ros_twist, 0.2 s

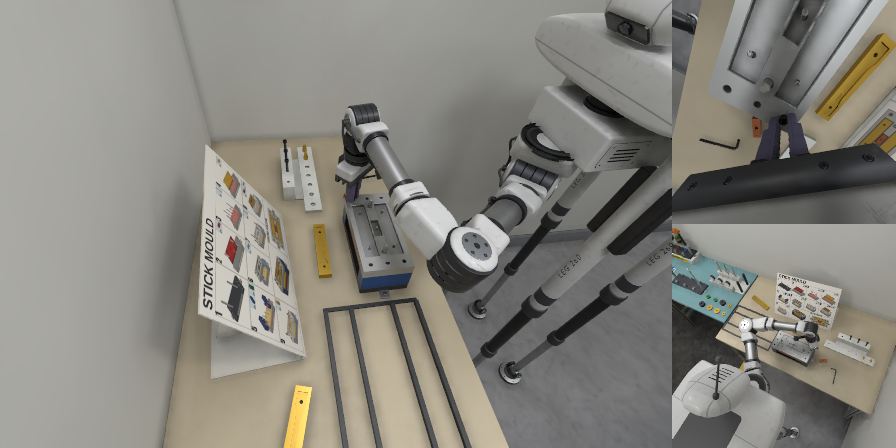R 626 -125 969, 0 -1 -100, 73 68 0, 12. Base. Camera 813 497 1564, -16 -65 -74, -98 17 5

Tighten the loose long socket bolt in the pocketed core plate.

twist: {linear: {x: 0.001, y: -0.004, z: 0.000}, angular: {x: -0.01, y: 0.03, z: -0.50}}
gripper: {position: 0.027}
cmd_vel: {linear: {x: 0.000, y: 0.000}, angular: {z: 0.00}}
